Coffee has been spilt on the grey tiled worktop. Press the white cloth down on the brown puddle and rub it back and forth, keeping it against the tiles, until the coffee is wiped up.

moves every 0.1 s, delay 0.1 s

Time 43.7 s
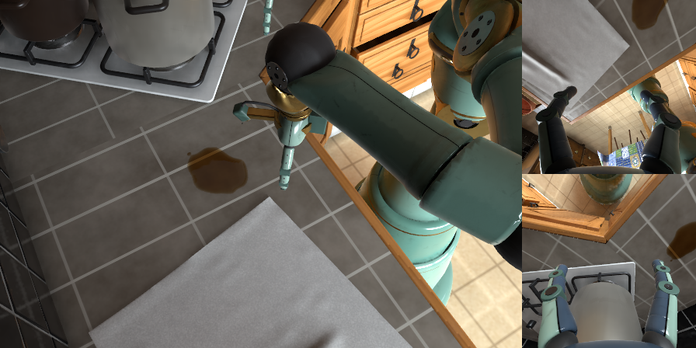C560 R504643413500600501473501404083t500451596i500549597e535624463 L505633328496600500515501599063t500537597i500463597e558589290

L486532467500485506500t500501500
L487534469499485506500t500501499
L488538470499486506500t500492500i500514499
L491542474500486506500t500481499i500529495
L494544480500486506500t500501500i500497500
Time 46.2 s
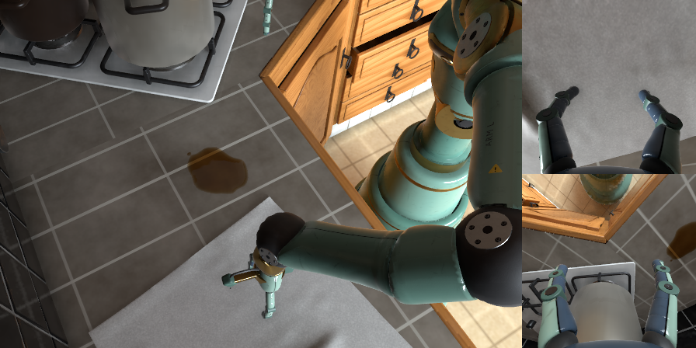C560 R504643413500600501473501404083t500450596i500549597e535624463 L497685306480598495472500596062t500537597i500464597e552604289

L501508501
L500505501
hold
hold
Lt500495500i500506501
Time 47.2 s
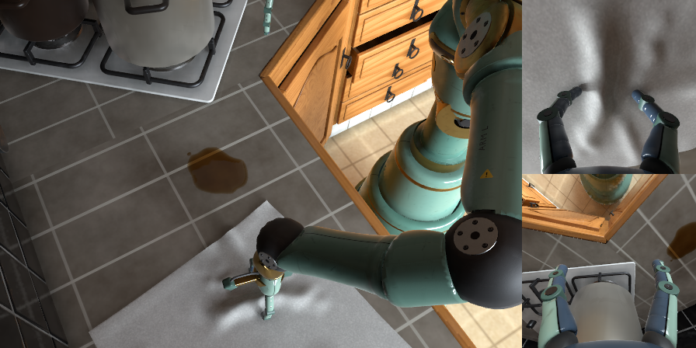C560 R504643414500600500473501404083t500450596i500549597e535624463 L496687306480598494472500596047t500527596i500470597e551606289

Lt500509500i500512500
Li500512500
Li500505501
Lt500502500i500505501
L502502502i500504501
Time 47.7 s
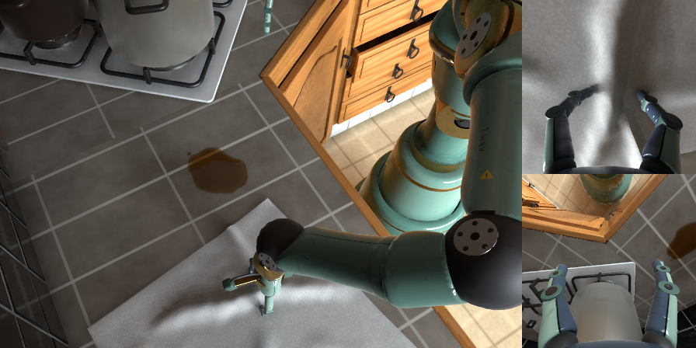C560 R504643413500600501473501404083t500451596i500549597e535624463 L496687306480598494472500596046t500536596i500479596e551606289

hold
Li500504501
Li500504501
Li500504501
L502501501i500504501
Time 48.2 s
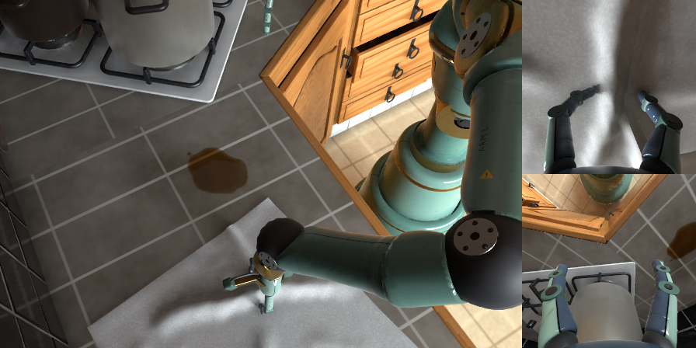C560 R504643414500600501473501404083t500450596i500549597e535624463 L496687306480598494472500596043t500536596i500482596e551606289

Lt500493500i500503500
Lt500488500i500509498
Lt500484499i500515495
Lt500485498i500515495
Lt500487498i500512496
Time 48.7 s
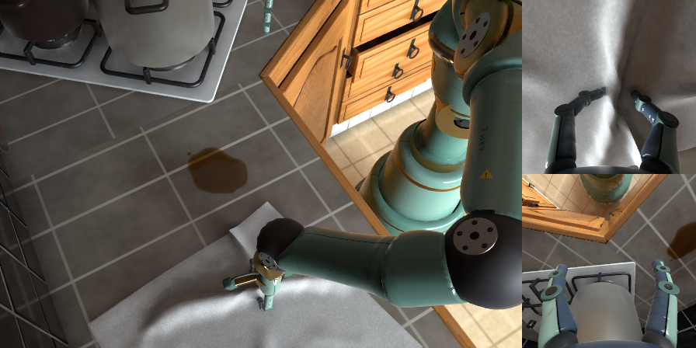C560 R504643414500600500473501404083t500450596i500549597e535624463 L496687306480598495472500596022t500525596i500492594e551606289

Lt500489498i500509497
Lt500492498i500507498
Lt500493499i500507499
Li500506499
Lt500494499i500507498
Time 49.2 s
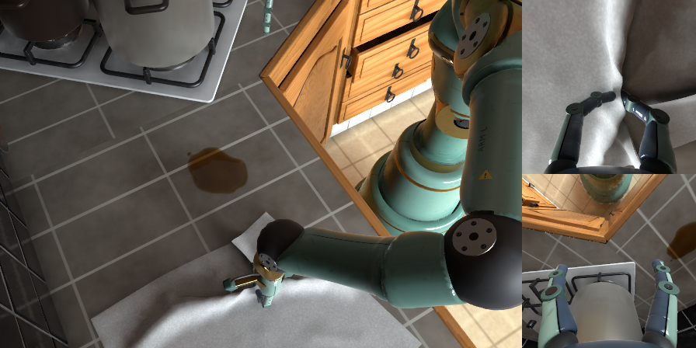C560 R504643414500600501473501404083t500450596i500549597e535624463 L496687306480598494472500596000t500513594i500502592e551606289

L500500503500501500500t500493498i500507497
L497500512500503500500i500508497
L494500523499505500500t500493498
L492499537499508500500
L491497547500510500500t500492497i500508496
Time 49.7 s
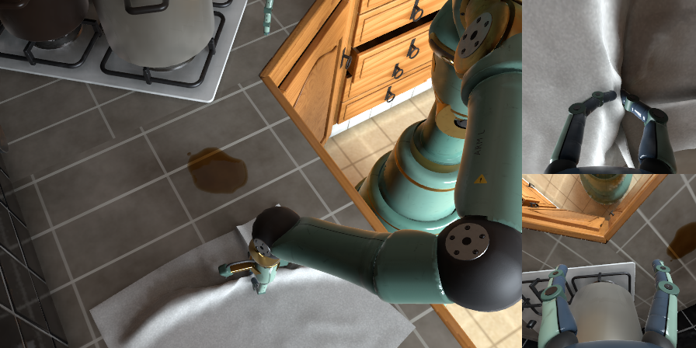C560 R504643413500600501473501404083t500450596i500549597e535624463 L494687315480598495479500598000t500514595i500503593e549611290

L491497552500511500500
L492498553500511501500t500491497i500509496
L494499553500511501500
L497500553500511500500
L500501554500511500500t500490497i500509495
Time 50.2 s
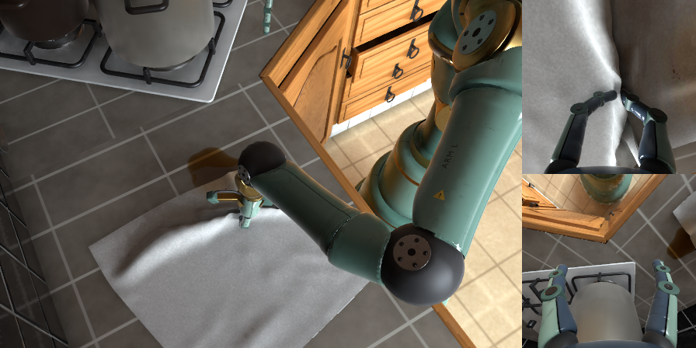C560 R504643414500600501473501404083t500450596i500549597e535624463 L489687340479598499497500600000t500514596i500504593e541625295

L502502554500511500500
L504503552500511500500t500490496
L507504549500511500500t500490496
L510504543500509500500
L509503530500507500500
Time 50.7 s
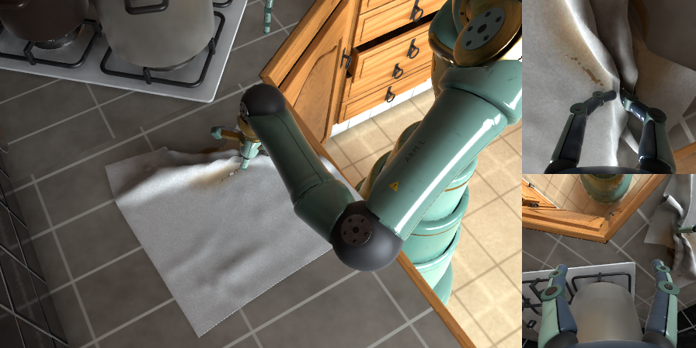C560 R504643414500600501473501404083t500450596i500549597e535624463 L490687368479598504517500598000t500513595i500503593e531640310

L502503504i500510495
L493503478499502499500
L486503459
L483503452
L483502455
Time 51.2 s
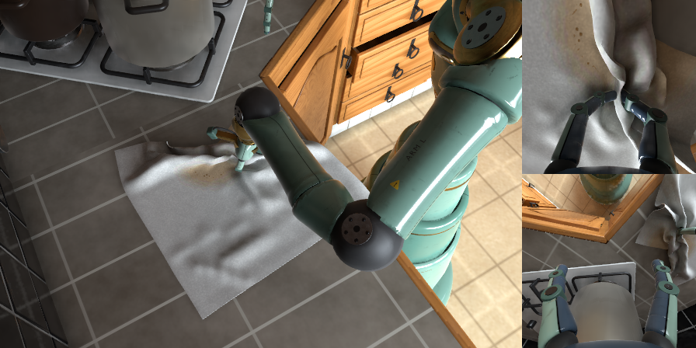C560 R504643414500600500473500404083t500450596i500549597e535624463 L487687362480598505523500597000t500514596i500504593e531639309

L487502468
L494502495
L500502521
L505503539
L508503546
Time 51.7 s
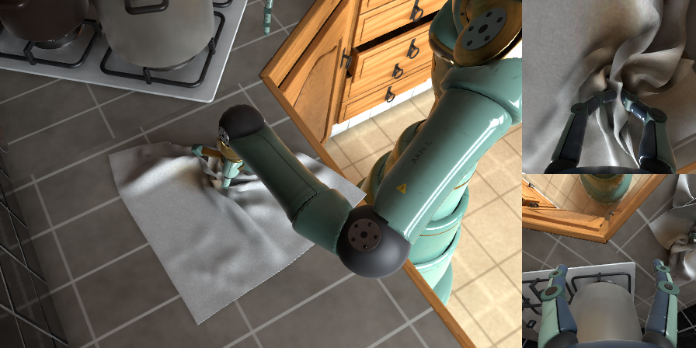C560 R504643413500600501473501404083t500450596i500549597e535624463 L483687361480598505523500597000t500513595i500503593e530638309

L509503543
L507502531
L500503505
L492503479
L486504459
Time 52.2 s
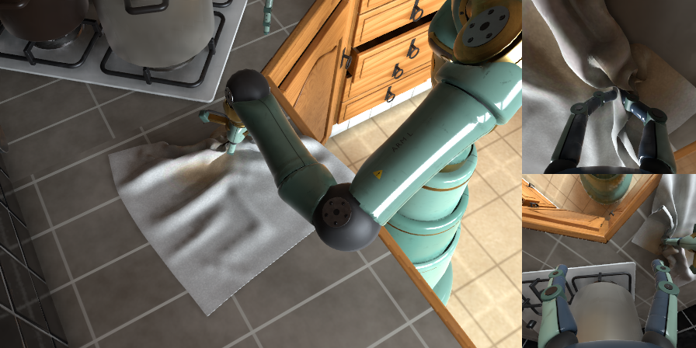C560 R504643414500600500473500404083t500450596i500549597e535624463 L483687370480598505523500597000t500514596i500504593e527642315

L483503451
L484503455
L487502469
L495502496
L501501521
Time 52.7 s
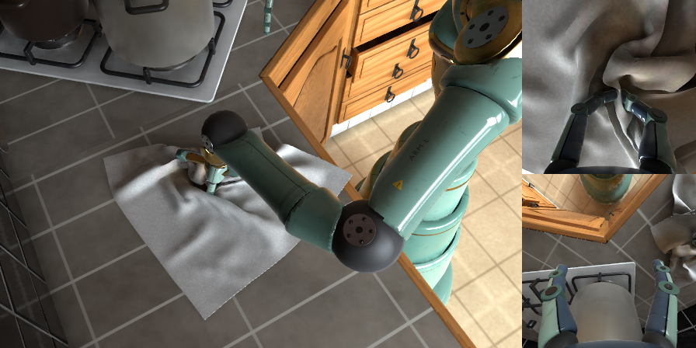C560 R504643413500600501473501404083t500450596i500549597e535624463 L476687354480598505523500597000t500514595i500503593e530637308

L505501539
L506502546
L506502543
L504502531
L497502505
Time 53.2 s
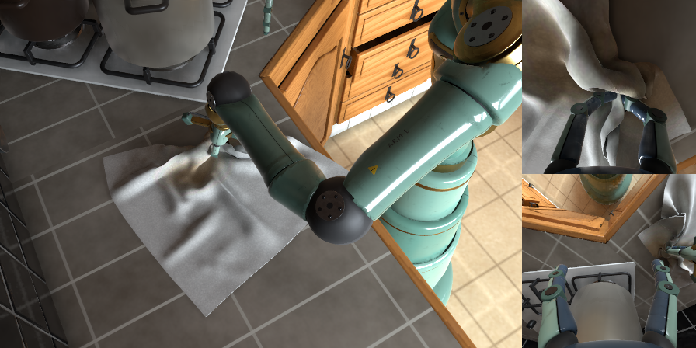C560 R504643414500600500473501404083t500450596i500549597e535624463 L478687375480598505523500597000t500514596i500503593e523643321

L490502480
L484503461
L482504452
L485503454
L490502466
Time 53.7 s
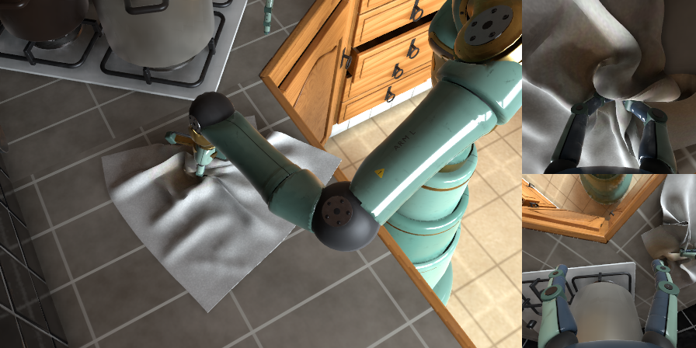C560 R504643414500600500473501404083t500450596i500549597e535624463 L471687360480598505523500597000t500514596i500504593e525639315

L496502494
L502502522
L506501541
L508500548
L508500545
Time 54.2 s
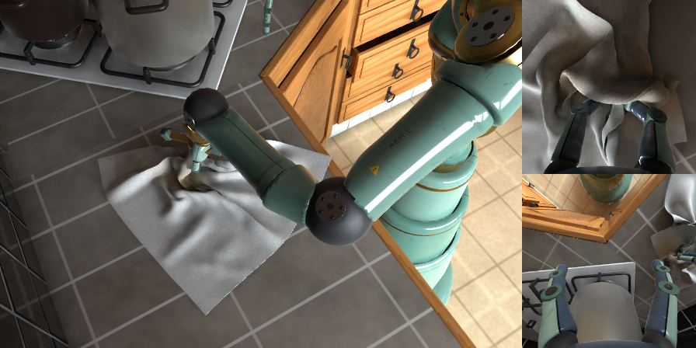C560 R504643413500600501473501404083t500450596i500549597e535624463 L470687367480598505523500597000t500514596i500503593e523640318

L507500532500499501500
L504501503500497501500
L503501475500494500500t500491497i500508496
L505501457500492500500t500489496i500510494
L507502450500491500500
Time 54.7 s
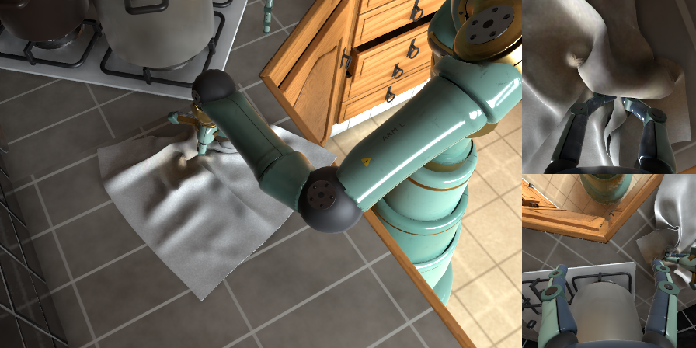C560 R504643414500600500473501404083t500450596i500549597e535624463 L472687368479598503516500599000t500514596i500503594e523641319

L510503448500490500500
L513503449500490500500
L516503450499490499500
L518502450499490499500
L519502452499491500500
